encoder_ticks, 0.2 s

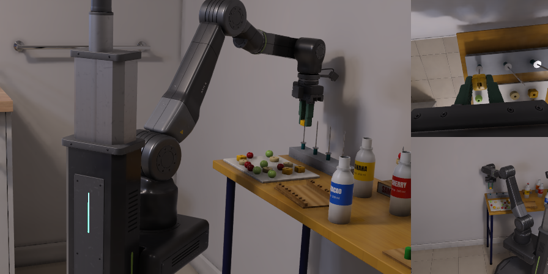R joints 16 43 55 0 82 24, 628 -232 939, 0 0 -100, -65 -76 0, 24. Torso joints 337. Base. Camera -1405 -838 1352, 88 41 -22, 43 -90 4
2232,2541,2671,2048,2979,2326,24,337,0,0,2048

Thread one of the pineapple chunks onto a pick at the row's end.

2232,2547,2683,2048,2961,2326,18,337,0,0,2048
